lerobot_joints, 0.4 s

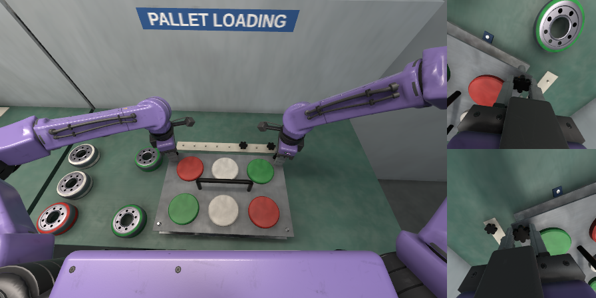R joints 144 18 17 119 -33 -42 156, 433 -200 104, 0 0 -100, -97 24 0, 34. L joints 96 53 75 115 -62 -95 -164, 448 184 103, 0 0 -100, 96 27 0, 34. Torso joints 805. Base. Head 0 57. Camera 120 0 647, 54 0 -84, 0 -100 0
{"right_j1.pos": 144.1, "right_j2.pos": 17.9, "right_j3.pos": 16.8, "right_j4.pos": 119.5, "right_j5.pos": -32.7, "right_j6.pos": -41.9, "right_j7.pos": 155.8, "right_grip.pos": 36, "left_j1.pos": 96.2, "left_j2.pos": 53.0, "left_j3.pos": 75.1, "left_j4.pos": 115.2, "left_j5.pos": -62.1, "left_j6.pos": -94.9, "left_j7.pos": -163.7, "left_grip.pos": 36, "t1.pos": 804.8, "forward.pos": 0.0, "left.pos": 0.0, "turn_left.pos": 0.0, "pan.pos": 0.0, "tilt.pos": 57.2}

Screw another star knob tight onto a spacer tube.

{"right_j1.pos": 144.2, "right_j2.pos": 17.3, "right_j3.pos": 16.8, "right_j4.pos": 119.6, "right_j5.pos": -32.7, "right_j6.pos": -41.9, "right_j7.pos": 156.1, "right_grip.pos": 51, "left_j1.pos": 96.2, "left_j2.pos": 53.1, "left_j3.pos": 75.1, "left_j4.pos": 115.2, "left_j5.pos": -62.2, "left_j6.pos": -94.9, "left_j7.pos": -163.9, "left_grip.pos": 50, "t1.pos": 804.9, "forward.pos": 0.0, "left.pos": 0.0, "turn_left.pos": 0.0, "pan.pos": 0.0, "tilt.pos": 57.2}
